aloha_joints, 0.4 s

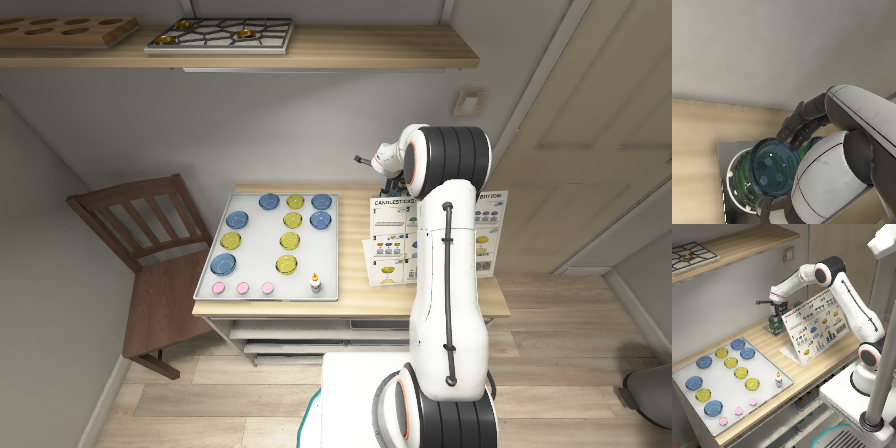R joints 0 43 89 -61 31 73, 785 -62 80, 0 0 -100, 81 -59 0, 78, tips 21 18 177, 34 118 178, 9 117 178, -15 60 80, -31 59 72. Torso joints 586. Base. Head 0 50. Camera 20 156 828, 64 0 -77, 0 -100 0
[0.001, 0.755, 1.549, -1.070, 0.535, 1.272, 0.58, 0.021, 0.018, 0.177, 0.034, 0.118, 0.178, 0.009, 0.117, 0.178, -0.015, 0.060, 0.080, -0.031, 0.059, 0.072, 0.586, 0.000, 0.000, 0.000, -0.001, 0.881]

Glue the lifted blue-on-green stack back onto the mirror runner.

[0.000, 0.768, 1.538, -1.074, 0.534, 1.277, 0.47, 0.022, 0.035, 0.175, 0.033, 0.109, 0.177, 0.009, 0.108, 0.177, -0.015, 0.061, 0.079, -0.030, 0.059, 0.073, 0.587, 0.000, 0.000, 0.000, -0.002, 0.881]
